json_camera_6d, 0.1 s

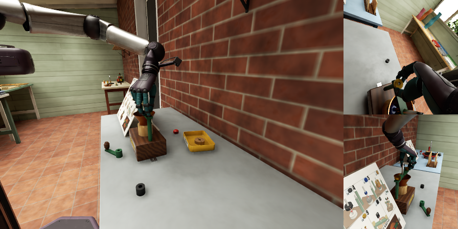R -86 -13 562, 2 95 31, -35 30 -89, 20, tips 14 29 124, 25 64 126, 6 63 125, -10 42 57, -22 41 51. Base. Camera 348, -2 -95 -31
{"arm": {"position": [-0.086, -0.013, 0.562], "rotation": [0.935, 0.089, -0.344, -0.355, 0.299, -0.886], "gripper": 0.020, "thumb": [0.014, 0.029, 0.124], "index": [0.025, 0.064, 0.126], "middle": [0.006, 0.063, 0.125], "ring": [-0.010, 0.042, 0.057], "little": [-0.022, 0.041, 0.051]}, "base": [0.000, 0.000, 0.000]}

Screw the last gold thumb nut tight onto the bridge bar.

{"arm": {"position": [-0.086, -0.013, 0.561], "rotation": [0.562, 0.247, -0.789, -0.827, 0.187, -0.530], "gripper": 0.006, "thumb": [0.018, 0.048, 0.118], "index": [0.022, 0.053, 0.122], "middle": [0.006, 0.055, 0.121], "ring": [-0.010, 0.043, 0.056], "little": [-0.021, 0.041, 0.051]}, "base": [0.000, 0.000, 0.000]}
